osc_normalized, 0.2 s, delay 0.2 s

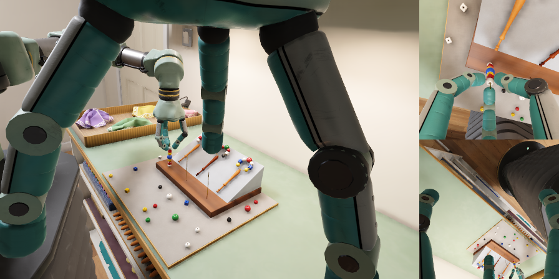R 330 -170 360, 0 0 -100, -57 82 0, 142, tips 0 -82 147, 71 41 147, -71 41 147. L 403 421 109, 0 0 -100, 95 -33 0, 15, tips 0 17 146, 13 -7 146, -13 -7 146. Base. Camera 299 -282 448, 29 87 -41, 95 -29 7

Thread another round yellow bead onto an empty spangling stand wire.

[0.000, 0.000, 0.000, 0.000, 0.000, 0.000, -1.00, 0.000, 0.000, 0.000, 0.000, 0.000, 0.000, 0.000, 0.000, 0.000, -0.002, -0.002, 0.008, 0.000, 0.000, 0.000, 0.71, 0.000, 0.000, 0.000, 0.000, 0.000, 0.000, 0.000, 0.000, 0.000, 0.000, 0.000, 0.000]
